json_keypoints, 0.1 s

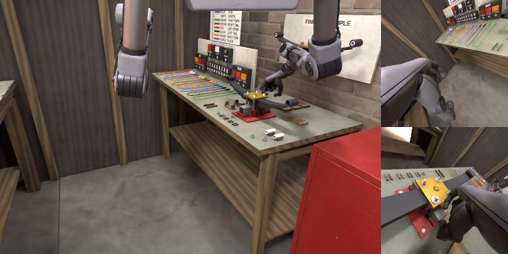R 500 -334 961, -3 0 -100, 72 70 -2, 14, tips 15 26 109, 23 66 110, 5 43 74, -11 40 66, -27 38 59. L 441 300 1143, 0 0 -100, -100 1 0, 38, tips 15 -10 115, 24 -82 117, 5 -43 74, -11 -40 66, -27 -38 59. Base. Camera -686 176 1353, 91 -8 -41, -9 -100 -1
{"right": {"points": [503.2, -334.5, 1080.9, 487.7, -346.4, 961.3, 512.1, -322.6, 960.6], "thumb": [15.2, 25.8, 108.9], "index": [22.7, 66.4, 109.6], "middle": [5.0, 43.3, 73.8], "ring": [-11.3, 39.9, 65.9], "little": [-27.1, 37.9, 59.0]}, "left": {"points": [440.9, 299.5, 1263.4, 412.1, 299.7, 1143.4, 470.0, 299.3, 1143.4], "thumb": [15.5, -10.0, 114.9], "index": [24.0, -82.4, 116.7], "middle": [5.0, -43.3, 73.9], "ring": [-11.3, -40.1, 65.9], "little": [-27.1, -37.9, 59.0]}, "base": [0.0, 0.0, 0.000]}

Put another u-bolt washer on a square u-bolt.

{"right": {"points": [506.3, -384.9, 1042.9, 491.1, -393.5, 923.0, 519.8, -375.5, 922.8], "thumb": [15.2, 25.9, 108.9], "index": [22.1, 66.5, 109.6], "middle": [5.0, 43.2, 73.3], "ring": [-11.4, 39.9, 66.0], "little": [-27.5, 38.0, 58.5]}, "left": {"points": [440.9, 299.5, 1263.4, 412.2, 299.7, 1143.4, 469.8, 299.3, 1143.4], "thumb": [15.5, -9.9, 114.9], "index": [23.7, -82.4, 116.7], "middle": [5.0, -43.1, 74.0], "ring": [-11.4, -40.0, 65.9], "little": [-27.4, -37.8, 58.8]}}
